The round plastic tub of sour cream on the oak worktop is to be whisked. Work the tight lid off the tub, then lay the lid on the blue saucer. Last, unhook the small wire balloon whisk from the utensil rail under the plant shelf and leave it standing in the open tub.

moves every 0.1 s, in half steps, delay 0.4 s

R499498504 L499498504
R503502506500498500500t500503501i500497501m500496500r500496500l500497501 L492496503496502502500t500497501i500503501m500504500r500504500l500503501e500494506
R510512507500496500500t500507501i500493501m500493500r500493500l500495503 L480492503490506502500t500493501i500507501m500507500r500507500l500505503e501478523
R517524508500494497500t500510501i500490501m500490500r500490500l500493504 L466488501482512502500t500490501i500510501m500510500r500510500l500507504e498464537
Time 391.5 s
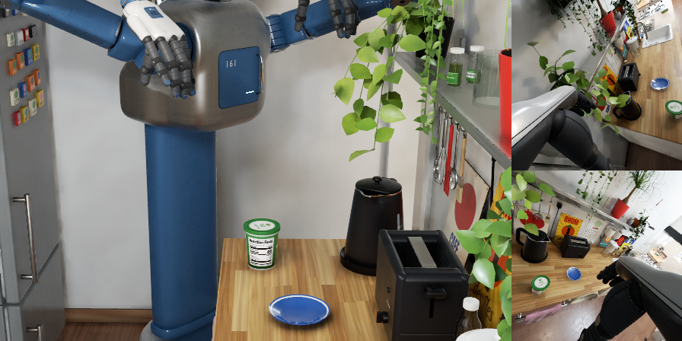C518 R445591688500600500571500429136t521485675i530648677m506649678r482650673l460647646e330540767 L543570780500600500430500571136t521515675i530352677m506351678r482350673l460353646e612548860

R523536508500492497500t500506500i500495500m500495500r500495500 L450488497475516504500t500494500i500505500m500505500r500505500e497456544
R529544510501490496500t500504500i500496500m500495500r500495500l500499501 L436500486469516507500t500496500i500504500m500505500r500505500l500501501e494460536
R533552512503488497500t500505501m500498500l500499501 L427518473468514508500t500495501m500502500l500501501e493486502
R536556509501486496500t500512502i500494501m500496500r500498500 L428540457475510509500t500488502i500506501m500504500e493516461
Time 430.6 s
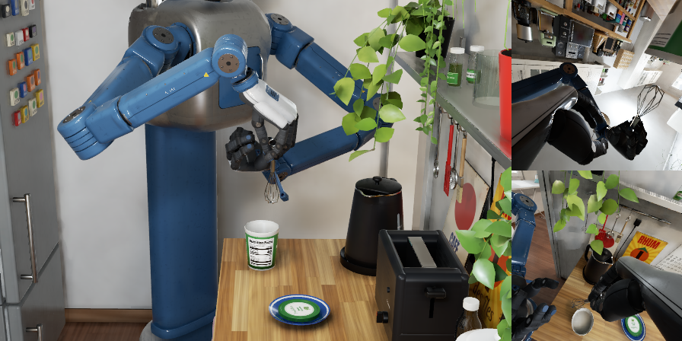C518 R506634699488595529599514497000t520565674i531574678m506575677r483570673l461573655e393625708 L500640728526436427594500534034t521461676i533406678m509406678r486443594l469445584e599649849

R497500492
hold
Rt504515494i497488495m500494497
Rt504512495i497489496m500495498
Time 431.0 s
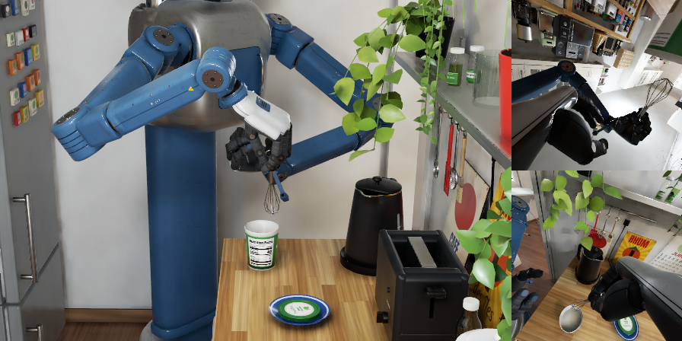C518 R504637688495595530600507495000t520566674i531574678m506575677r483570673l461573655e389626709 L501640728526436428594500534034t521461676i533406678m509406678r486443594l469445584e599649849

R499496504
hold
R497494506
hold
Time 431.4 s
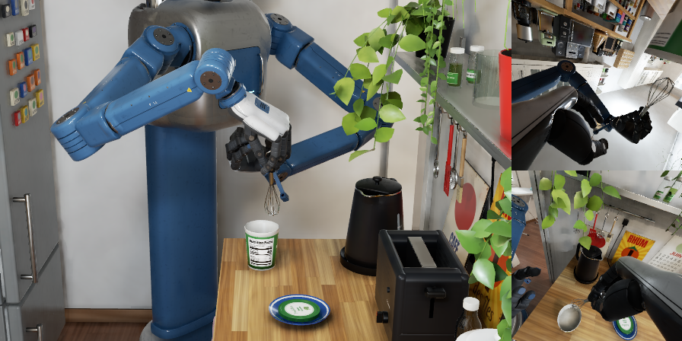C518 R504638687495595530600507495000t519567673i531574678m505575677r483570673l461573655e388627709 L501639728526436428594500534034t521461676i533406678m509406678r486443594l469445584e599649849

hold
hold
R500494508t505511496i499490496 L504502487503502497500t500501500i500499500m500499500
R501492517t505510496 L510508469504502493500
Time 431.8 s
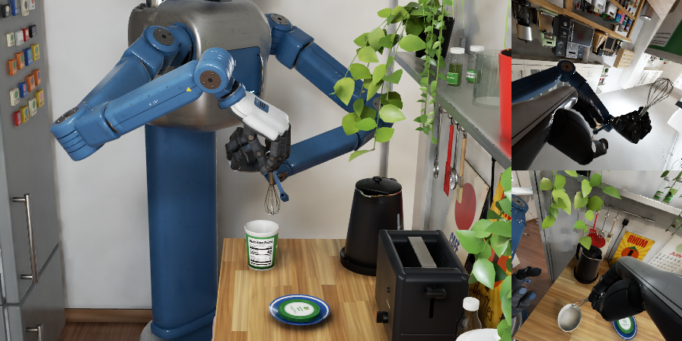C518 R504637687495595530600507495000t519567673i530573678m505576678r483570673l461573655e388626710 L501639728526436428594500534034t521461676i533406678m509406678r486443594l469445584e599649849

R501492523t505509497i499490496 L514512450505504489500e503466473
R501492525 L516514439508504488500e502458466
R499490524 L519514436509504487500e500458465
R499490521 L516516439509504487500t500499500i500501500m500501500e498462468
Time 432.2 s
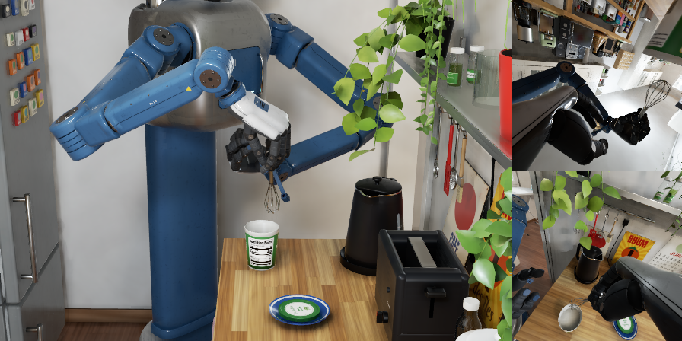C518 R504637688495595530600507495000t518567673i530574678m505576678r483570673l461573655e388626710 L501640726524436427594498533035t521462676i533405678m509405678r486443594l469445584e599648849

R499492518 L515514449508504491500t500496500i500504500m500504500
R500494514t505508497m501495498 L513510460t501495499i500502499m499503499r500500499
R499496510 L512510467504502498500t500500501i500500501m500501500r500501500
L512508470t500499500i500501500m500501500
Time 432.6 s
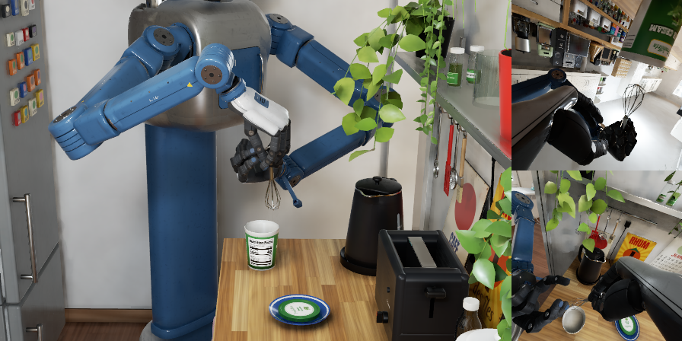C518 R504636692495595529600507495000t518567673i531574678m505576678r483570673l461573655e386626710 L504644712517438423595488530036t521462676i534405678m509405678r486443594l469445584e599641843

Ri498491496 L512508473501500499500t501494499i500503500m500503500r500500499l501499499
L508508480t500499500i500502500m500501500r500499500l501500500
L504502490t500497500i500502500m500501500
Lt500491498i499505499m500504499r500499497l500500497
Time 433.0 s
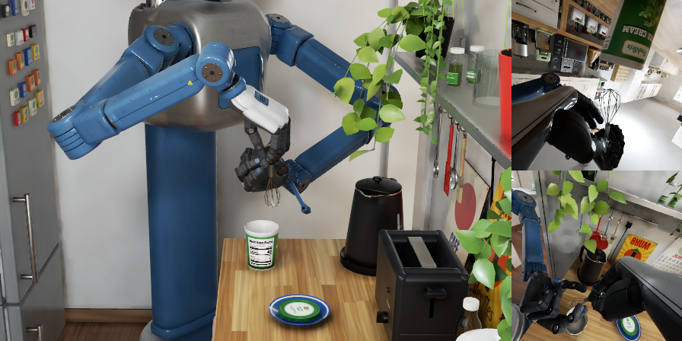C518 R504635694495595529600507495000t518567673i531574678m505576678r483570673l461573655e386626710 L507647702513440421595484528031t521460676i534407678m509408677r486443593l469445584e598637838

R500496506 Lt500501500i500499500m500500501r500500501l500500501
Lt500502501i500500501m500500501l500500501
Lt499502502i501502501m500502501
L500498503m500505500
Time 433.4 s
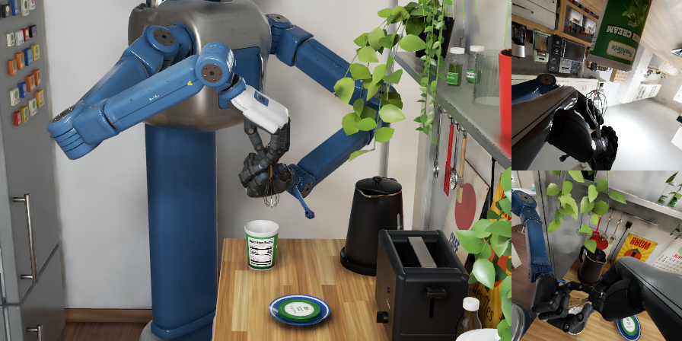C518 R504635694495595530600507495000t517567673i530574678m505576678r483570673l461573655e386626710 L509648698513440421595484528025t522456676i533410678m509409677r486443593l470445584e596637835

Lt500495500i500506500m500506500
Lt500494500i500506500m500505500
Lt500494500i500506500m500505500
Lt500495500i500507500m500506500
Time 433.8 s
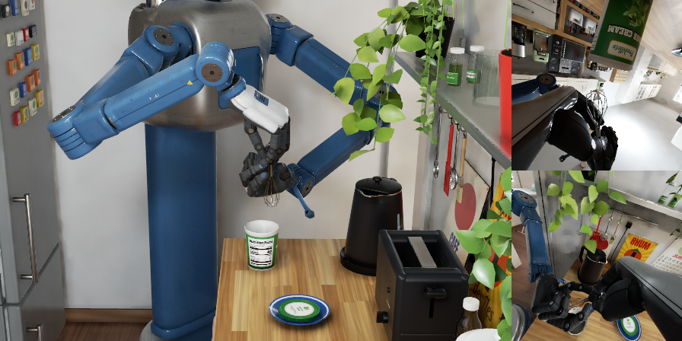C518 R504635694495595530600507495000t517567673i530574678m505576678r483570673l461573655e386626710 L509648698513440421595484528024t521456677i534411678m509411678r486443594l470445584e596637835

Lt500495500i500506500m500506500
Lt500500499i500507499m500501499
Lt501490497i499504498m499505497r500500498l500500499
Lt502481493i498506497m499509495r500500496l501500496
